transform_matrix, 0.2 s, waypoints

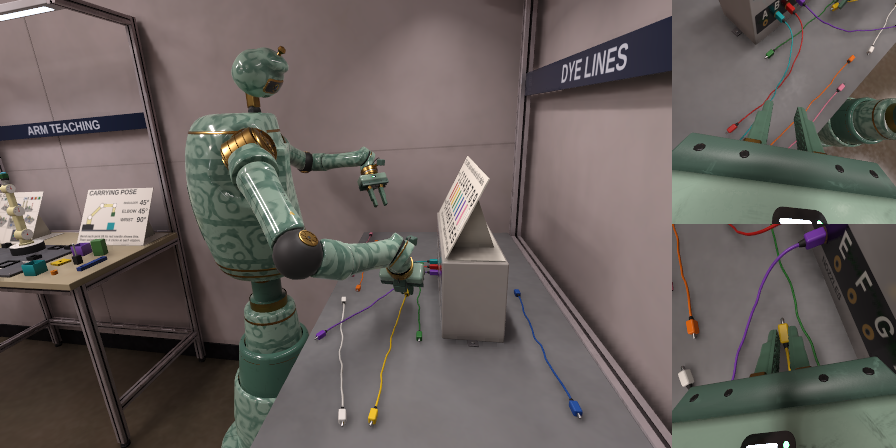R 423 -202 50, 27 56 -78, 90 -43 0, 13. L 441 230 205, 16 -59 -79, -97 -26 0, 30. Base. Camera 182 -1105 528, 6 96 -28, 99 -8 -8
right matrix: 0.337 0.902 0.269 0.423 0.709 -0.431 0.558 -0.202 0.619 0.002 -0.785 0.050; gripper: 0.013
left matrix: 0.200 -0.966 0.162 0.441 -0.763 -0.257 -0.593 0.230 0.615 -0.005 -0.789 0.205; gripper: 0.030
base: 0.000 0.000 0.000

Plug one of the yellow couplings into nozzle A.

right matrix: 0.391 0.868 0.306 0.421 0.678 -0.497 0.542 -0.205 0.622 -0.005 -0.783 0.093; gripper: 0.000
left matrix: 0.200 -0.966 0.162 0.441 -0.763 -0.257 -0.593 0.229 0.615 -0.005 -0.789 0.205
base: 0.000 -0.001 0.000
